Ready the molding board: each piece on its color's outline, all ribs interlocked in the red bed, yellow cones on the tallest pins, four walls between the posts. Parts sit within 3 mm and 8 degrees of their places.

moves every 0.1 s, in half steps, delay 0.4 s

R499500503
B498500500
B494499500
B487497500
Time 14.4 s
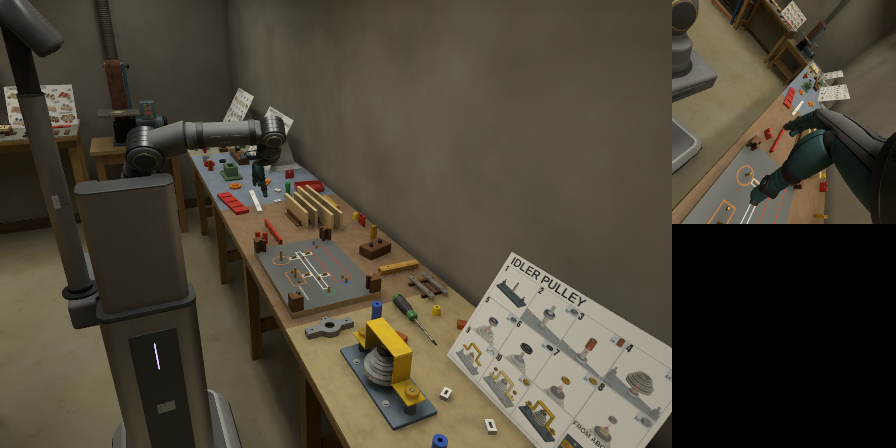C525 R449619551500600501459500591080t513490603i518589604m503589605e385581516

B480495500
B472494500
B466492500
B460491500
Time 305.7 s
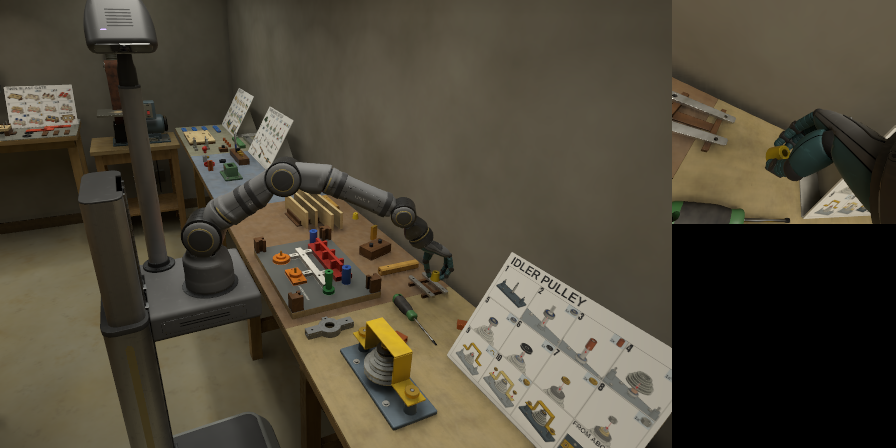C525 R570662511500600499600500498018t513522604i518552605m503554605e469594513

R380502565499530503500t501507499
R380502565501532502500
R379504564501532502500
R379504564500530500500
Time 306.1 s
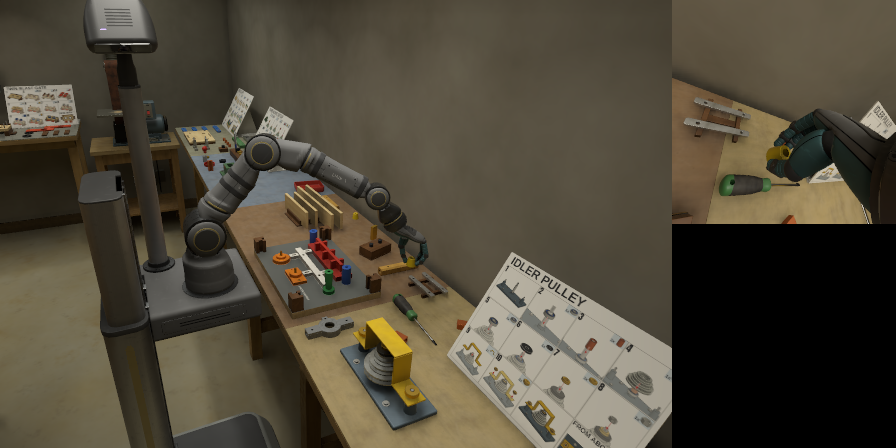C525 R553658520501600500598499482017t512523604i518552605m503554605e455582523

R380504562498530501500
R381502564498530501500
R381502564498530501500
R381500564498530501500
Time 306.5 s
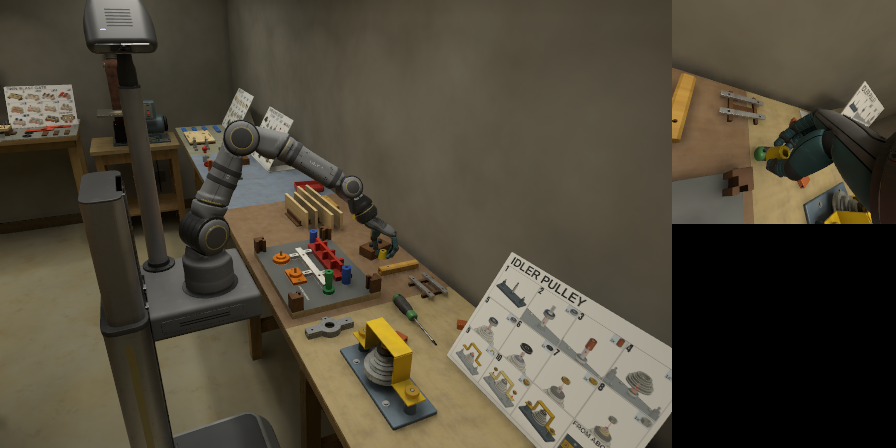C525 R534658530500600500594500467017t513523604i518552605m503554605e440576530

R380502565498530501500
R380502565498530501500
R380502565498530501500
R380502565500530500500
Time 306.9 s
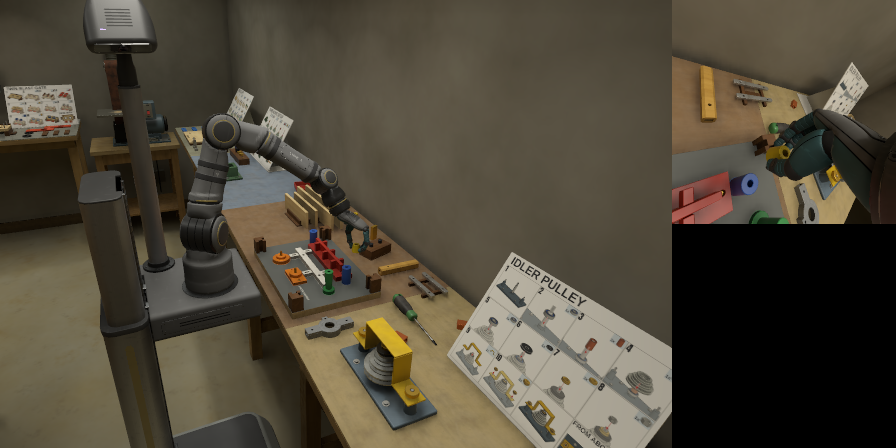C525 R518659539500600500589500454017t513523604i518552605m503554605e427573530

R380502565501530502500
R380502565501530502500
R383502566499530503500
R391506560498530501500
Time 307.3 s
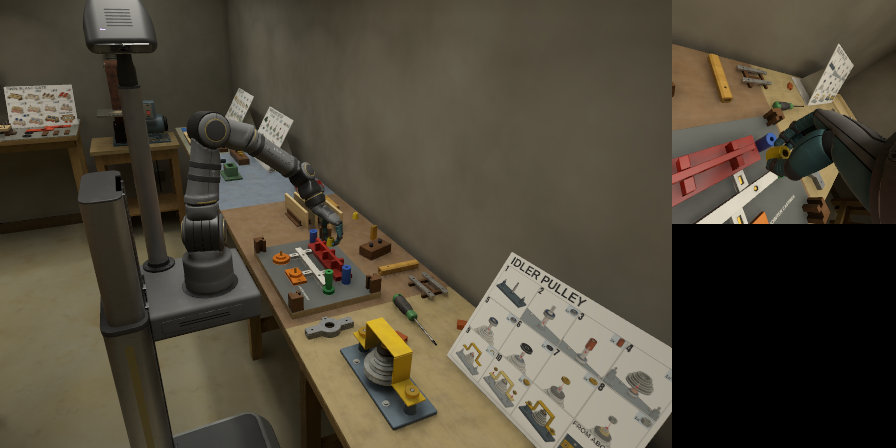C525 R497659551500600500579500439017t513523604i518552605m503554605e422571526

R405516553498528501500
R422526541498522501500
R439534532499514503500
R457538522501508502500
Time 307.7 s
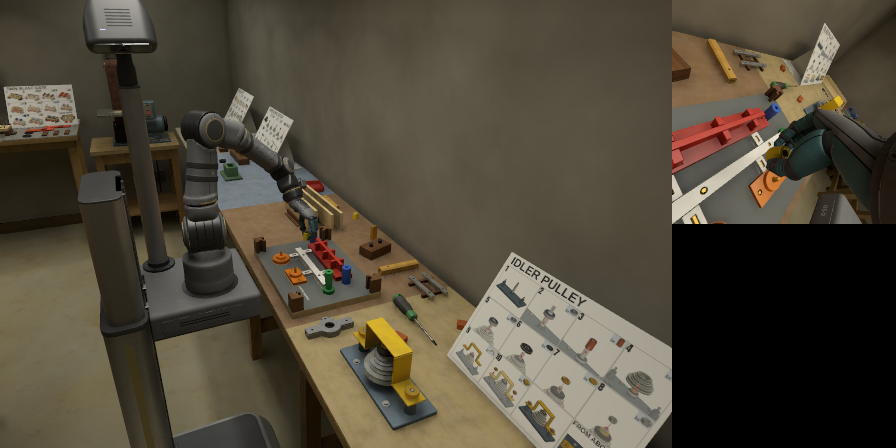C525 R478659561500600500568500427017t513523604i518552605m503554605e419570525

R468542517501504502500t501504499i500498500
R477546513
R482550510m500497499
R487550506
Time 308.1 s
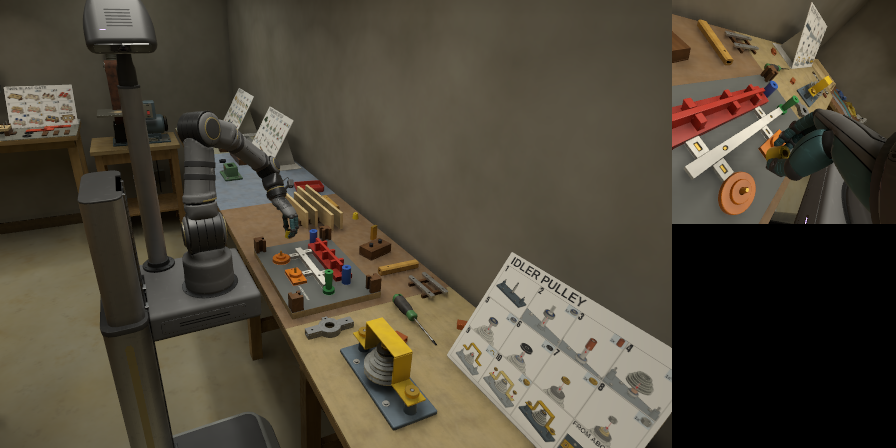C525 R465663568500600499559500419017t513523604i518552605m503554605e414572532

R491544504
R495534503
R497520502
hold
